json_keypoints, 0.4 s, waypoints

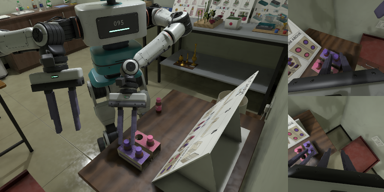R 572 -317 200, 37 -10 -92, -26 -97 0, 42. L 594 -156 79, 58 -34 -74, -49 -87 1, 32. Camera 1035 -267 582, -75 32 -58, 42 91 -5
{"right": {"points": [527.7, -305.5, 311.3, 579.9, -287.2, 200.3, 563.7, -347.5, 200.3]}, "left": {"points": [524.1, -116.2, 167.4, 581.5, -179.0, 78.9, 607.0, -134.0, 78.6]}}

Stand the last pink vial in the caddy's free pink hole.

{"right": {"points": [527.6, -305.3, 311.4, 579.8, -287.0, 200.4, 563.6, -347.4, 200.4]}, "left": {"points": [524.1, -115.8, 181.1, 578.8, -183.2, 92.6, 609.6, -128.8, 92.3]}}
